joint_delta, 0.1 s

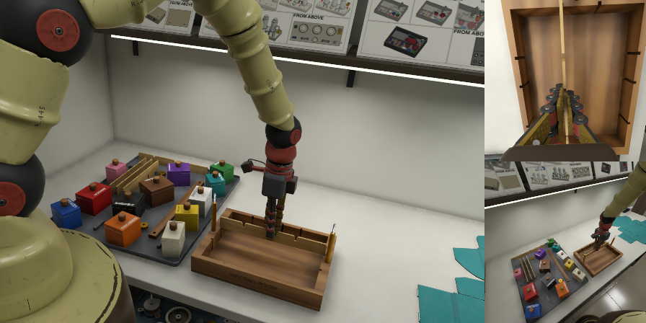R joints 6 26 31 91 1 32 58, 597 -54 945, 0 1 -100, -90 -43 0, 3. Torso joints 335. Base. Camera -55 -549 1545, 65 61 -45, 71 -70 6

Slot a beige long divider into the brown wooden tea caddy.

R500502501499500498500497 B500500500
